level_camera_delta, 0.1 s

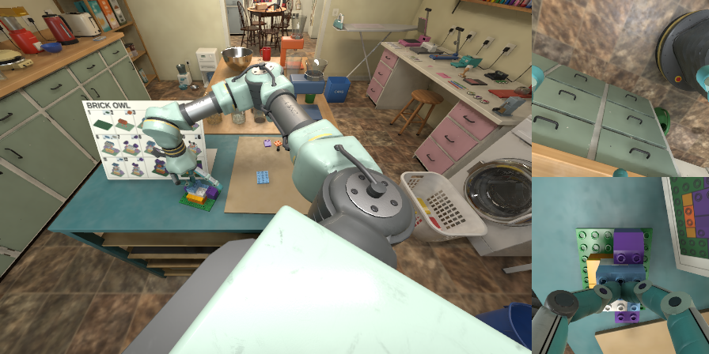R -261 497 391, 0 100 1, 73 0 68, 69, tips 0 -7 146, 6 4 146, -98 57 126. L -522 341 -226, 0 100 0, 59 0 81, 142, tips 0 82 147, 71 -41 147, -71 -41 147. Base. Head -54 50. Camera 1436, 0 77 64, 100 0 0

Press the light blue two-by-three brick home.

R501512500500500499501t500498501i501498502m500499500 L500500501500500500500 B500500500
